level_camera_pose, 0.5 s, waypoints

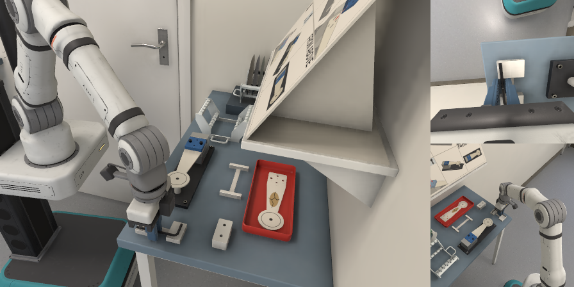R -108 537 431, 0 100 3, 23 -3 97, 13. Camera 553, 2 57 82, 100 -4 0
R473634358500600503523497597013

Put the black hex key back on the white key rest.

R472629358500600503523497597053
